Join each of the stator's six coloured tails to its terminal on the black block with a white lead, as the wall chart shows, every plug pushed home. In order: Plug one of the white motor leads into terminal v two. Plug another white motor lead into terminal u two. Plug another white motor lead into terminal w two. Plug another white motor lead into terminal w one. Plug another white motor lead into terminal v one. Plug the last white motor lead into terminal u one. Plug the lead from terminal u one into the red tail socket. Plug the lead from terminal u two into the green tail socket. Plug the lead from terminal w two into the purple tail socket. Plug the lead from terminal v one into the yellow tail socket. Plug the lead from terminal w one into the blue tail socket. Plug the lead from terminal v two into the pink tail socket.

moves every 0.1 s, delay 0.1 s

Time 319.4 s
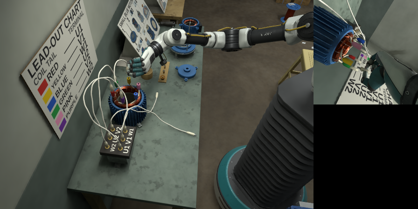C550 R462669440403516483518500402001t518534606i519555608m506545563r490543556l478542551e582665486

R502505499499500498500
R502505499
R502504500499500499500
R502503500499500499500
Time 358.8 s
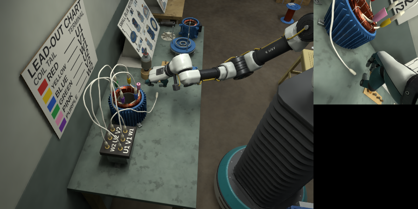C550 R494711458499596529400496508012t517528606i517566608m506544574r490541566l479539559e593687464

hold
hold
R501498499500500500500
hold
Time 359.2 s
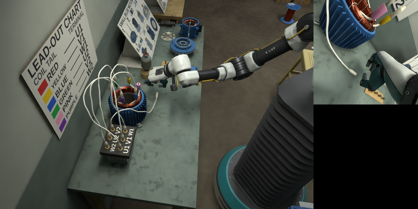C550 R494712458500596528401496512012t517528606i517566608m506544574r490541566l479539559e593687463

hold
R502504499
R503510498
R503517497
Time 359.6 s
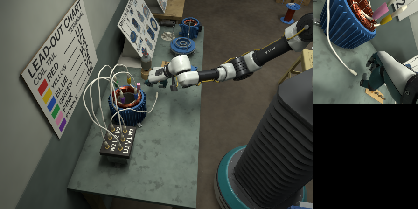C550 R494714458500596528401497512012t517528606i517566608m506544574r490541566l479539559e593687463

R503520497
R503522498
R502520499
R501517500
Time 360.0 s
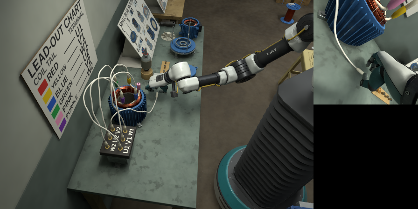C550 R495722457500596528401497512012t517528606i517566608m506544574r490541566l479539559e595690461

R501513500
R501509500
R502506500
hold
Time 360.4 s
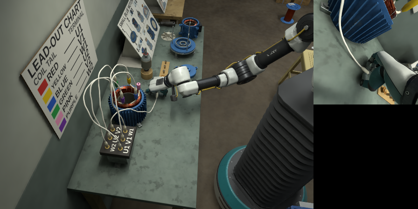C550 R494728458500596528401497512012t517528606i517566608m506544574r490541566l479539559e596691460

hold
hold
Rt501504501i501495500
hold
R501499500i500495500
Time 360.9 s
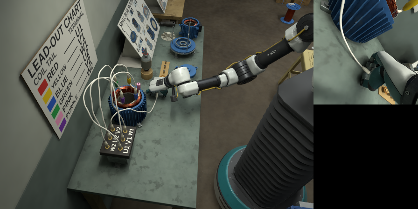C550 R495728457500596528401496512009t517530606i518564608m506544574r490541566l479539559e597691460

Rt500502500i500495500
Rt500502500i500495500
Rt500502500i501495500
Rt500503500i501495500
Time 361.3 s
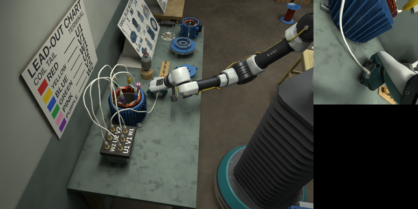C550 R495728458500596528401496512003t517533607i518559608m506544574r490541566l479539559e597691460

Rt500499499i500499499
Rt500501498i500498498m500500498r500500499l500500499
Rt501503498i501497498m501500497r500500497l500500497
Rm500500497l501500497
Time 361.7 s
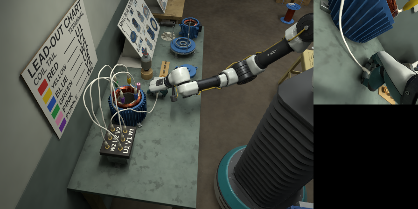C550 R495728458500596528401496512002t517533606i519557607m506544573r490541565l479539559e597691460

R501498499t500502500i500498500m500500497r500500497
R501496499m500500497r500500497l500500498
R501494499t500501500m500500497
R500491500r500501498l500501499
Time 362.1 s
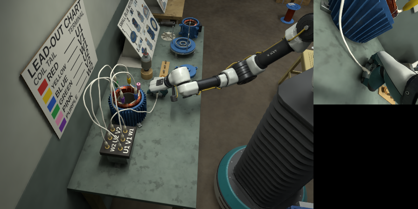C550 R495728457500596528401497512001t517534606i519557608m506544569r490541561l479539555e597691460

R500488500
R500487500r500501500
R501487499
R501487499
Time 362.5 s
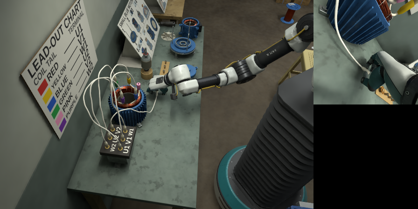C550 R494725458500596528401497512001t517534606i518557608m506544568r490541560l479540555e596690461

R501488500
R501492500
R501495500
hold
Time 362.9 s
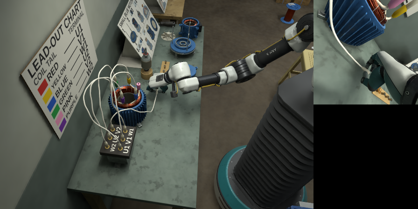C550 R494721458500596528401496512001t517534606i518557608m506544568r490542560l479540555e595690461

hold
R501498499
R501497499t501503498i501496498
R502494498499501502500t501505497i501495497m500500498r500500498l500501498
R502490498497503504500i501495497m500500497r500501497
R502486498495505506500t500506497i501494497l500501498
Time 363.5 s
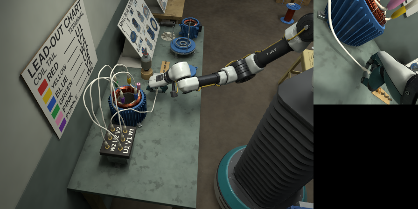C550 R494721457499596528401496512001t518534606i519556608m506544567r490542560l479540554e595690461

R502481497493506508500t500506498m500501498r500501498l500501498
R502478496492507510500m500501498r500501498
R502475495491508511500
R502474494490508512500
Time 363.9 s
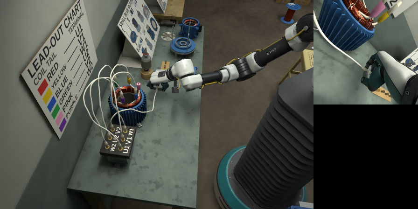C550 R494715456491598520403487521001t517535606i519556608m506545564r490543557l478542552e597690465

R502475494490507512500
R501476494490506512500
R501476494489505512500
R502476493489505512500
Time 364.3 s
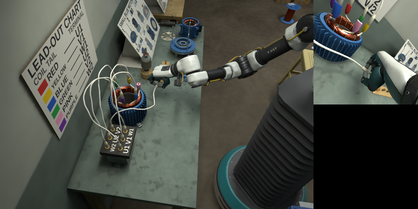C550 R494705453477597508409475533001t517535606i519556608m506545563r490543556l478542551e600690469

R503477493489505512500
R503477493488504512500
R502478493488504511500
R502478493488504511500
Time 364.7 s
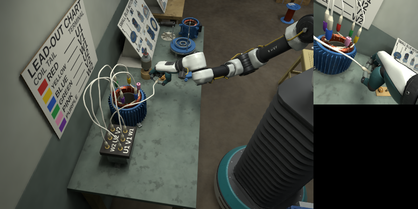C550 R494696450461592495416467543001t517535606i519556608m506545563r490543556l478542551e602689474

R501479492487504511500
R501479492487504510500
R500478491487503510500
R499479490487503509500
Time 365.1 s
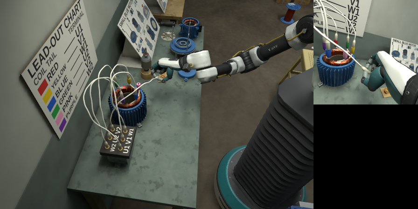C550 R493688447447583482424464554001t517535606i519556608m506545563r490543556l478542551e604689477

R498478490486503509500
R498478489485503509500
R496479489485503509500
R494480489485502508500
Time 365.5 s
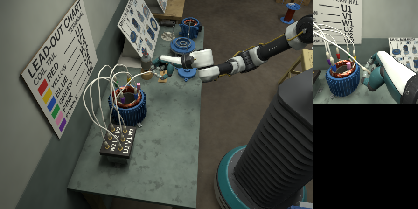C550 R492680443437571470431466564001t517535606i519556608m506545563r490543556l478542551e604689477

R492481490485501508500
R491483490485501508500
R490486490485501507500
R489488491485501507500
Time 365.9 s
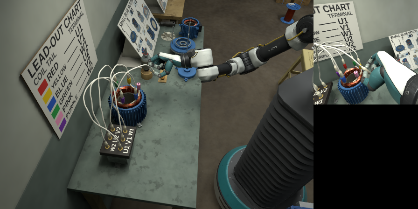C550 R489672438429556458436473572001t517535606i519556608m506545563r490543556l478542551e603689474

R486490491485500507500
R484494492484500506500
R482497493484500506500
R482500494484500505500
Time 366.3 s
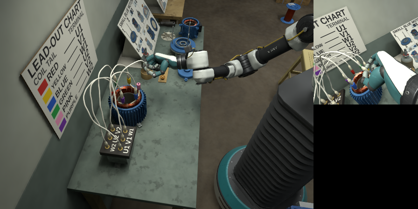C550 R483668435424540448438483577001t517535606i519556608m506545563r490543556l478542551e600690470

R482502494485499504500
R485503495487499503500
R489503496490500502500
R493503498493500502500
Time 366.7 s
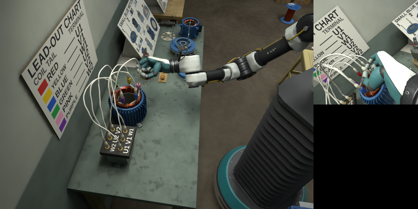C550 R475669432423524441438496579001t517535606i519556608m506545563r490543556l478542551e597690465

R497500499
hold
R501498500
hold
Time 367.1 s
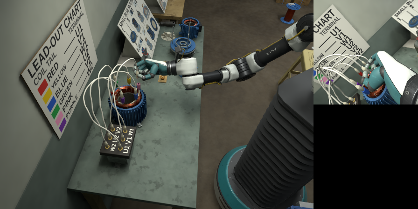C550 R473670432423519440438499579001t517535606i519556608m506545563r490543556l478542551e597690464

hold
R502499499500500499500
R502501498500500498500
R502503498500500497500
R502504497500500497500
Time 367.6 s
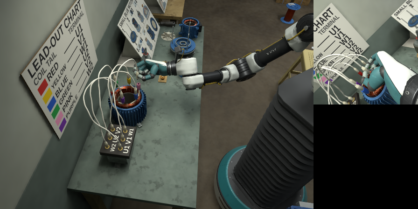C550 R473671431423521440438501579001t517535606i519556608m506545563r490543556l478542551e597690464

R502505498500500497500
R502506498
R501506499
R501506499500500499500
